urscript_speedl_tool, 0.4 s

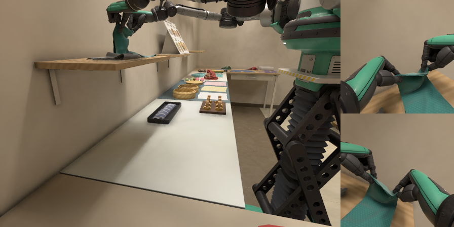R -190 -72 947, -51 81 -29, -86 -47 19, 0, tips 4 41 123, 18 44 123, 6 45 63, -10 43 56, -22 42 51. L -215 -78 860, -30 81 50, 84 47 -26, 0, tips 16 -40 126, 18 -54 126, 6 -45 62, -10 -43 56, -22 -41 51. Base. Camera 406, 0 33 94, 100 0 0

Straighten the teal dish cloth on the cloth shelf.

speedl(in_tool([0.000, -0.051, 0.001, 0.00, 0.00, 0.00]), a=5) # right
rq_move(255) # right
set_thumb([0.000, 0.000, 0.000]) # right
set_index([0.000, 0.000, 0.000]) # right
set_middle([0.000, 0.000, 0.000]) # right
set_ring([0.000, 0.000, 0.000]) # right
set_little([0.000, 0.000, 0.000]) # right
speedl(in_tool([0.000, 0.056, 0.000, 0.00, 0.00, 0.00]), a=5) # left
rq_move(255) # left
set_thumb([0.000, 0.000, 0.000]) # left
set_index([0.000, 0.000, 0.000]) # left
set_middle([0.000, 0.000, 0.000]) # left
set_ring([0.000, 0.000, 0.000]) # left
set_little([0.000, 0.000, 0.000]) # left
set_base([0.000, 0.000, 0.000])
